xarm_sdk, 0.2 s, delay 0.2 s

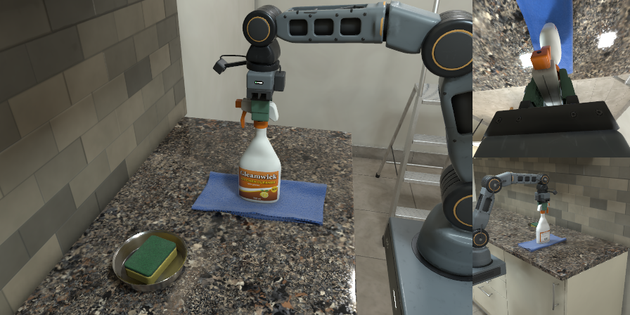R 508 -62 250, 1 0 -100, 3 -100 0, 29. Camera 371 699 602, 22 -83 -52, -97 -24 -2
arm.set_servo_cartesian([507.7, -61.8, 249.7, 180.0, -0.4, 1.4])
arm.set_gripper_position(263)

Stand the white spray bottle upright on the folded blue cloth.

arm.set_servo_cartesian([507.4, -62.3, 259.9, 180.0, -0.3, 1.4])
arm.set_gripper_position(441)
